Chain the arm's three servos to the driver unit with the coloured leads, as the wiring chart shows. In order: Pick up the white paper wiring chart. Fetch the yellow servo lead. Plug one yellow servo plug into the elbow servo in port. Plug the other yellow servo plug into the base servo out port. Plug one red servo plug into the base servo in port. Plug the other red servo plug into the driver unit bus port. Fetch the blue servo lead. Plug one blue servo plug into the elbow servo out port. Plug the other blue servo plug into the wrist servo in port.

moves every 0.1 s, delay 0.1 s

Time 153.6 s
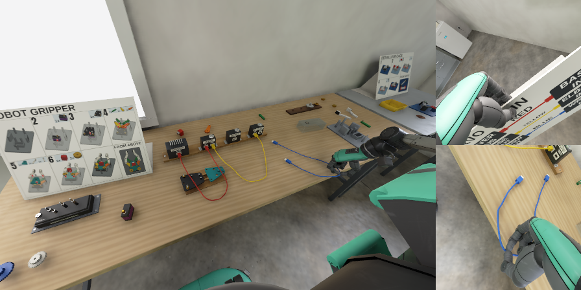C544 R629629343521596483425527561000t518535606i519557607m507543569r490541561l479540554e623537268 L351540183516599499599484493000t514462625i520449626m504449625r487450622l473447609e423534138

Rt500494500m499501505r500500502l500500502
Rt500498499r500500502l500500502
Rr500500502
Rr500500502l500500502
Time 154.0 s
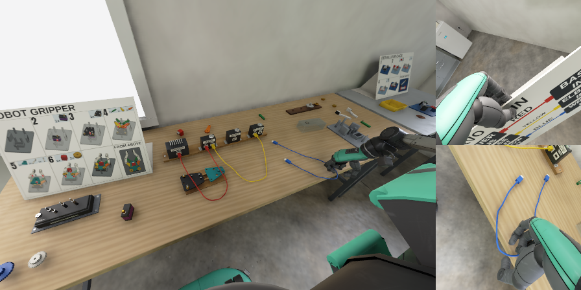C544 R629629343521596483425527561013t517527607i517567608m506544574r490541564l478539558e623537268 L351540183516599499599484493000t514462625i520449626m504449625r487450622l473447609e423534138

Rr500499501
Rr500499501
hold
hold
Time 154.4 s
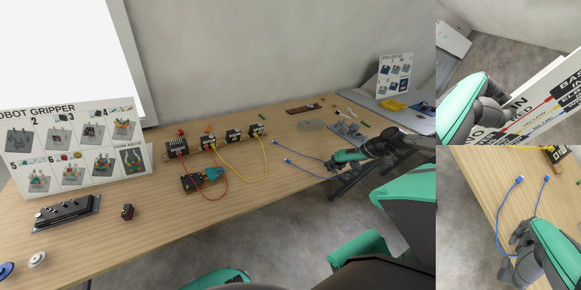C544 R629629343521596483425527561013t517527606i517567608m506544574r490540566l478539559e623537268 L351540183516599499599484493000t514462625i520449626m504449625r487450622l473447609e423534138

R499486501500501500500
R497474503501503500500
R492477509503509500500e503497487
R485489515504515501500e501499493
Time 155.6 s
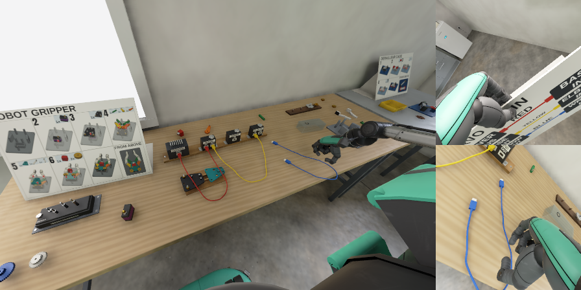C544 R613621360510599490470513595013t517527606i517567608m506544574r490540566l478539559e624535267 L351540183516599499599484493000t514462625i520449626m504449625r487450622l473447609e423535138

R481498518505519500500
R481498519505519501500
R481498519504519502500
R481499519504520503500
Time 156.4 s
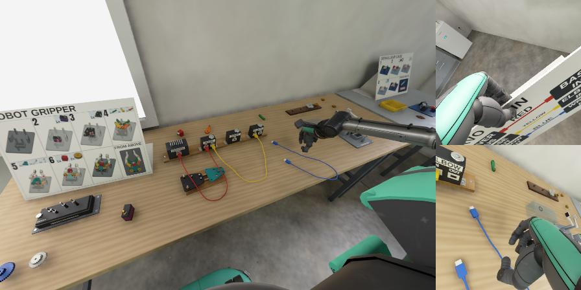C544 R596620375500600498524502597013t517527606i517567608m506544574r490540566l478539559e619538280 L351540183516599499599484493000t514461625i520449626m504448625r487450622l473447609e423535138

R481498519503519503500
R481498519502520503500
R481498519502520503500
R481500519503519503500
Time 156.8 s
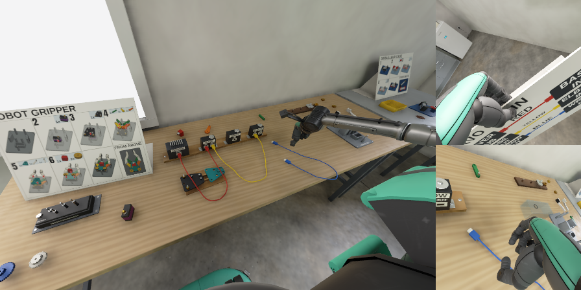C544 R588619383495600502549501587013t517527606i517567608m506544574r490540566l478539559e613541290 L351540183516599499599484493000t514461625i520449626m504448625r487450622l473447609e423535138

R483507516503517502500
R486515513502514502500
R491522508501509501500
R497524503
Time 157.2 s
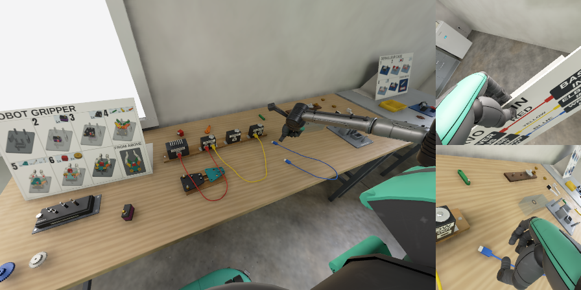C544 R581622390492600506568500574013t517527606i517567608m506544574r490540566l478539559e606545298 L351540183516599499599484493000t514461625i520449626m504448625r487450622l473447609e423535138

R500517500
hold
hold
hold
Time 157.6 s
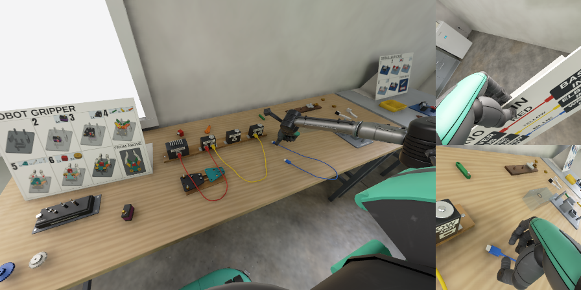C544 R581628390493600507569500573013t517527606i517567608m506544574r490540566l478539559e605547299 L351540183516599499599484493000t514461625i520449626m504448625r487449622l473447609e423535138

R501501500500499500500
R501505501500497500500
R502510501500495500500
R502514500500495500500
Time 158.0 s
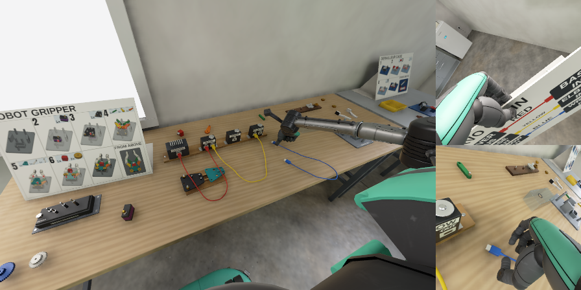C544 R581630390493600506567500574013t517527606i517567608m506544574r490540566l478539559e605547299 L351540183516599499599484493000t514461625i520449626m504448625r487450622l473447609e423535138

R502516500500495500500
R501514500
R500509501
R500505500
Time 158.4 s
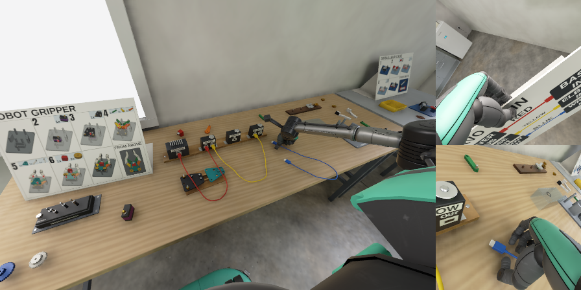C544 R581635390492600506562500578013t517527606i517567608m506544574r490540566l478539559e604549299 L351540183516599499599484493000t514461625i520449626m504448625r487450622l473447609e423535138

hold
hold
R500502500
hold
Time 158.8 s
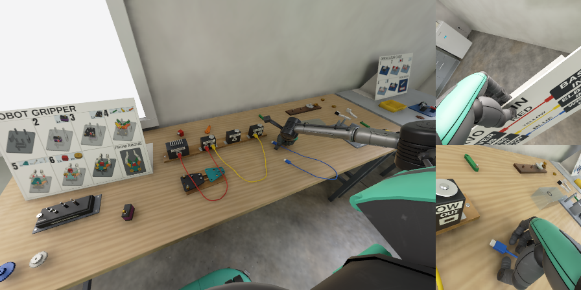C544 R581635391492600506563500578013t517527606i517567607m506544575r490540566l478539559e604549300 L351540183516599499598484493000t514461625i520449626m504448625r487450622l473447609e423535138

hold
Rt500505501i500496501
Rt500505500
Ri500495500
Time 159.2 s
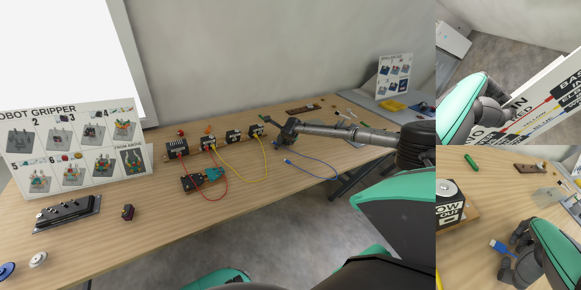C544 R581635391492600506563500578011t517529606i517566608m506544574r490540566l478539559e604549300 L351540183516599499599484493000t514461625i520449626m504448625r487450622l473447609e423535138

Ri500495500
R500502499
Rt500501500i500495500
Rt500502500i500495500
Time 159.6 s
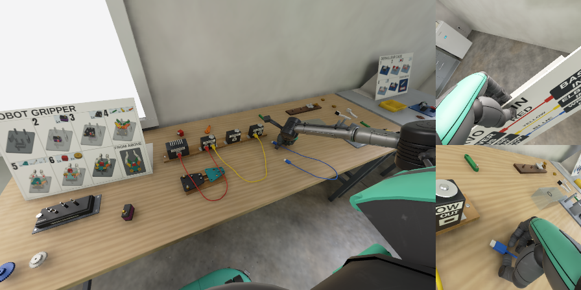C544 R581635391492600506563500578005t517532606i518561607m506544574r490540566l478539559e604549299 L351540183516599499599484493000t514461625i520449626m504448625r487449622l473447609e423535138

Rt500503500
Rt500503500i500496500
Rt500503500i500496500
Ri500496501
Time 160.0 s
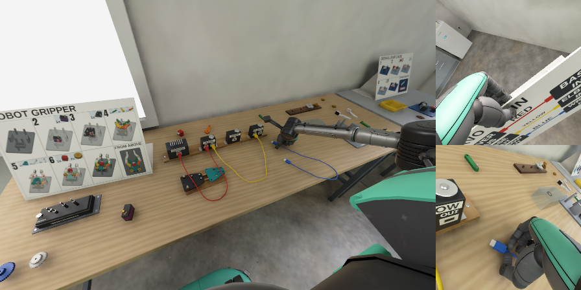C544 R581635391492600506563500578000t517535606i519557607m506544574r490540566l478539559e604549299 L351540183516599499599484493000t514461625i520449626m504448625r487450622l473447609e423535138

Rt500502501i500496501
Rt500503500i500496500
Rt500503500i500495500
Rt500504500i501495499
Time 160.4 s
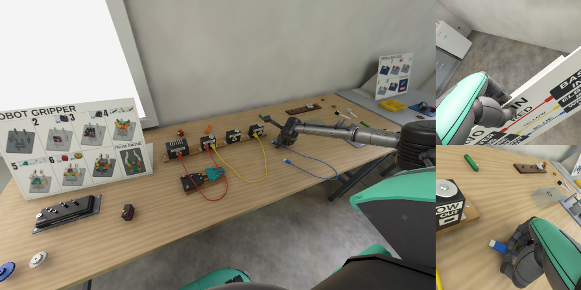C544 R581635391492600506563500578000t517538606i519553608m506544574r490540566l478539559e604549299 L351540183516599499599484493000t514461625i520449626m504448625r487450622l473447609e423535138

Rt500504500
R500503500500500500500t500505500i501495499
R501502500t500502499i500498499m500500499
Rt501504497i501495497m500500497r500500498l501500498
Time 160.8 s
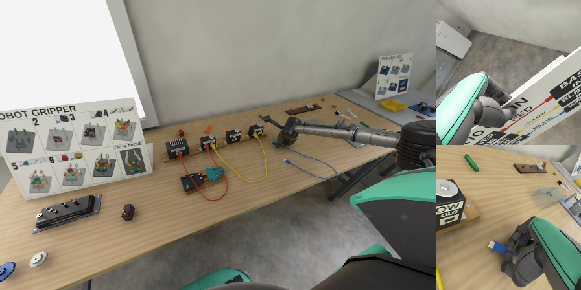C544 R581635391492599507563500578000t517539607i519551609m506544575r490540566l478539559e604549300 L351540183516599499598484493000t514461625i520449626m504448625r487450622l473447609e423535138

Rt501507495i501493495r500500497
Rm500500497l501501497 Lt502480492i499515494m500504498r500501500
Rm500500497r500500497
Rt501507497m500500497r500500497l501500498
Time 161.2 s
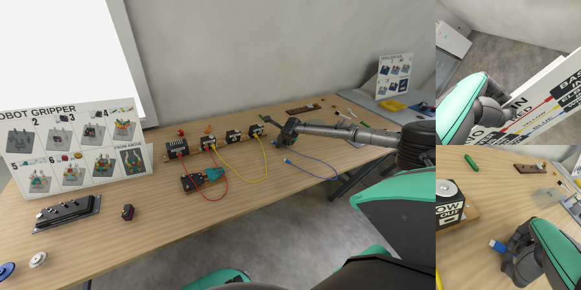C544 R581635391492599507563500578000t517539606i519551608m506544571r490540563l479540557e604549299 L351540183516599499599484493000t514461625i518448626m503448625r487449622l473447609e423535138

Rm500500497l500500498 Li503518492m501503498r500502499
Rm500500497r500500497l500500498
R500493500m500500497l500500498
R500479499m500500497r500501497l500501498 Li501515493
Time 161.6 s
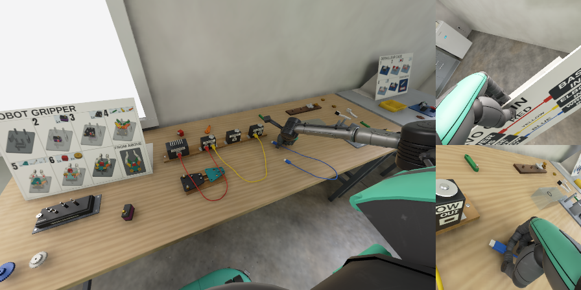C544 R581635390492600506562500578000t517539606i519551608m506544567r490540560l479540554e604549299 L351540183516599499599484493000t514462625i519449626m504449625r486450622l473447609e423535138

R497473497500504501500t501506497m500500497l500501498
R493480491501512502500t501504498i501496497
R489489488501517503500t501505498i501495497m500501499r500501499
R488495486501519503500m500501499
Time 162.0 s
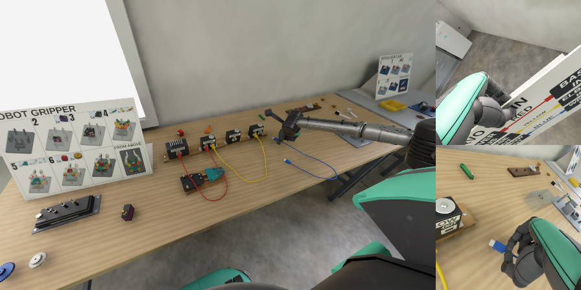C544 R579627388491599508571500571000t517539606i519551608m506544564r490541558l478541552e606547298 L351540183516599499599484493000t514461625i519448626m504448625r486449622l473447609e423535138

R487497486501520503500t501506497i501494496r499501499l500501499
R487498486500520504500t501507497i501493496r499501499
R487498486500519504500
R487497485500519504500r500501499
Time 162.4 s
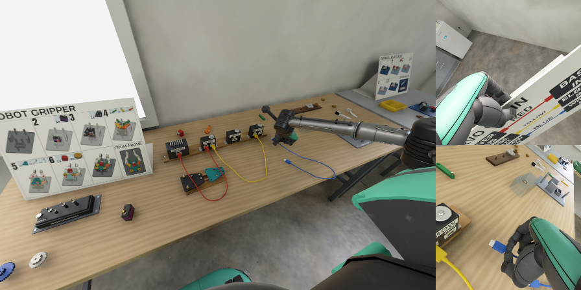C544 R574625382489599512587504549000t517539606i519551608m506545563r490542557l478542551e605547299 L351540183516599499599484493000t514461625i519449626m504448625r486449622l473447609e423535138

R489497487500517503500t502507496
R491498490500514503500m500500499
R495499494500509502500t501506497i501494496
Rt501504498i501496497
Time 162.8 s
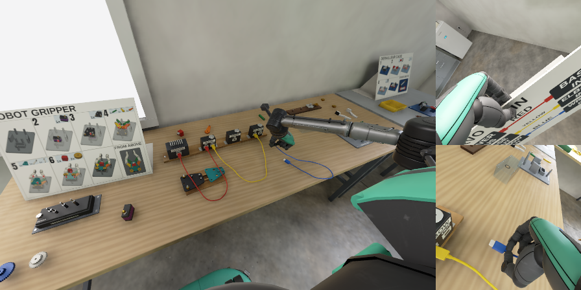C544 R570624377487598516596508528000t517539606i519551608m506545563r490543556l478542551e603548300 L351540183516599499599484493000t514461625i519448626m504448625r486449622l473447609e423535138

Ri501496498m500500502r500500501l501499501
R500500500m500499503r500499502l501499502
Rm500499503
Rt501504498m500500502r500500502
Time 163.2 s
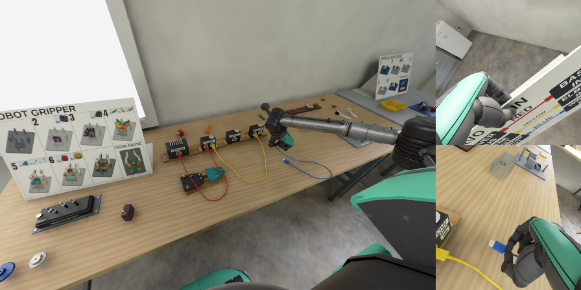C544 R570624377487598516596508526000t517539607i519552609m506544565r490542558l479541552e603548300 L351540183516599499599484493000t514461625i519448626m504448625r486449622l473447609e423535138

Rr500500501
R499500502500499500500m500500501l500499501
R496501508499497500500
R494502515498494499500e490500509
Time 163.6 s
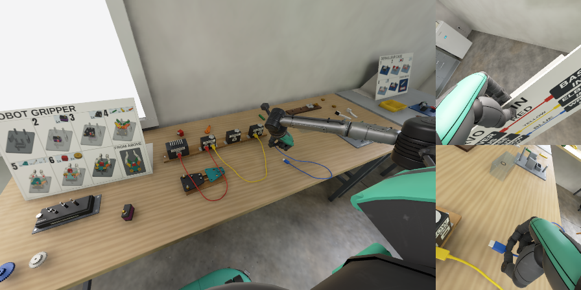C544 R569624378487598516596508527000t517539607i519552609m506544566r490542559l479541554e602549301 L351540183516599499599484493000t514461625i519449626m504448625r486449622l473447609e423535138

R491503520497492499500
R490503522498492499500
R490505522499494500500
R492506520t501505498i500495497
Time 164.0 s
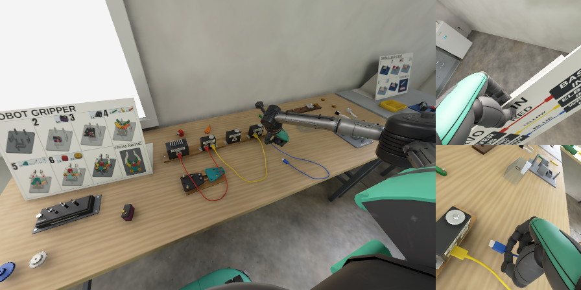C544 R565626386487599511593508537000t517539607i519552609m506544566r490542559l478540554e596550306 L351540183516599499599484493000t514461625i519449626m504448625r486449622l473447609e423535138

R494505516500499500500t501505497i501494496m500500499r500500499l500501499
R496503510t501505498i501495497m500501498r500501498l500501498
R498501505t501504498i501496497m500500499r500501499l500501499
Rl501500500
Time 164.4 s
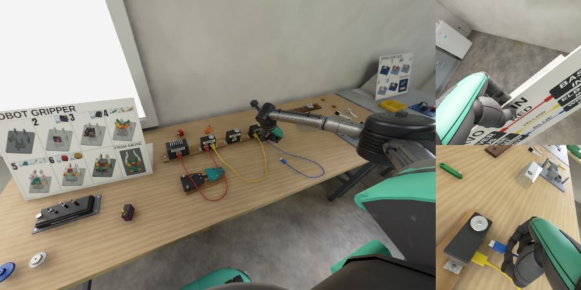C544 R563628391487599510592509538000t517539607i519551609m506545565r490542558l478541553e591552309 L351540183516599499599484493000t514461625i519448626m504448625r486449622l473447609e423535137

Rm500500501r500499501
Rm500500501l501499501
hold
Rm500500501r500500501
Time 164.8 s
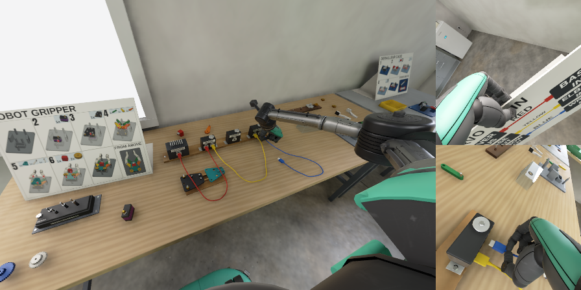C544 R563628392487599510592509538000t517539607i519552608m506544566r490541559l479540553e591552309 L351540183516599499599484493000t514461625i519449626m504448625r486449622l473447609e423535138

hold
hold
hold
R500499502
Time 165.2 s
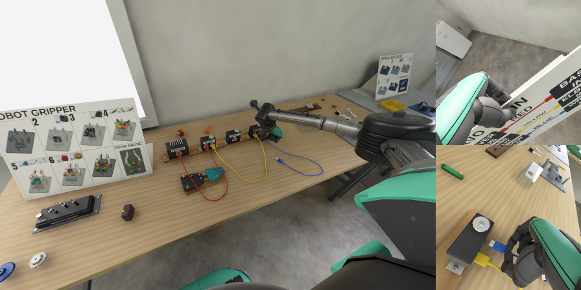C544 R563628392487599510592509538000t517539607i519552608m506544566r490541559l479540554e591552309 L351540183516599499599484493000t514461625i519449626m504448625r486449622l473447609e423535138

R500499503499501499500
R499499505
R499499505498501499500
R498499505
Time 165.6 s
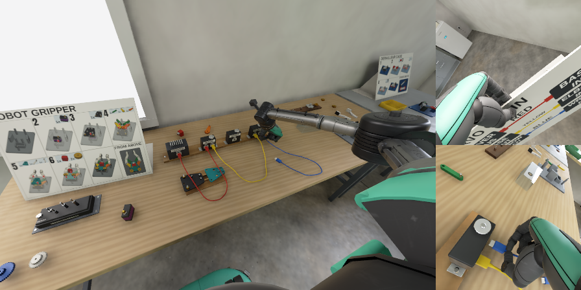C544 R563627393488599509592508537000t517539607i519552608m506544566r490542559l479540554e589552310 L351540183516599499599484493000t514461625i519449626m504448625r486449622l473447609e423535138

R498500505
R499500504
R499500503
R499500503
